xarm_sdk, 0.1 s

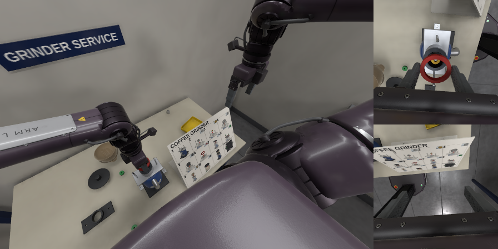R 283 -427 464, 0 0 -100, 0 -100 0, 110. L 399 -32 236, 0 1 -100, -100 0 0, 59. Base. Camera 114 -50 750, 50 -39 -77, -62 -79 0
right.set_servo_cartesian([283.3, -426.9, 463.6, -179.9, 0.1, 0.0])
right.set_gripper_position(850)
left.set_servo_cartesian([398.6, -31.8, 236.2, 179.9, 0.4, -89.9])
left.set_gripper_position(454)
base.move(0.0, 0.0, 0.0)

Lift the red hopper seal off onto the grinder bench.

right.set_servo_cartesian([283.5, -427.0, 463.5, -179.9, 0.1, 0.0])
left.set_servo_cartesian([404.6, -20.4, 239.6, 179.9, 0.3, -89.9])
left.set_gripper_position(377)
base.move(0.0, -0.1, 0.0)
